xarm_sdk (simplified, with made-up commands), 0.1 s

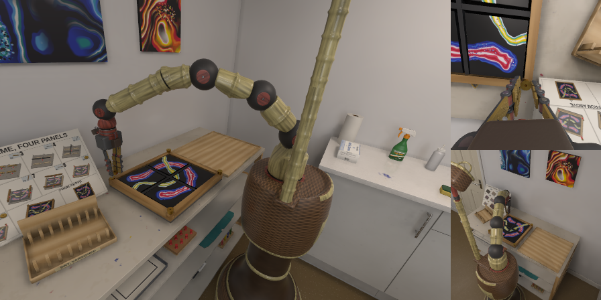R 692 404 957, 0 0 -100, -13 99 0, 24. Base. Camera -106 883 1515, 41 -79 -45, -86 -51 10
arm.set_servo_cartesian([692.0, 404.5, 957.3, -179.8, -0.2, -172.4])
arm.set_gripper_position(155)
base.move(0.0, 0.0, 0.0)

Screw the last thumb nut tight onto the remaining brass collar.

arm.set_servo_cartesian([694.5, 407.6, 956.4, -180.0, -0.2, -169.8])
arm.set_gripper_position(97)
base.move(0.0, -0.1, 0.0)
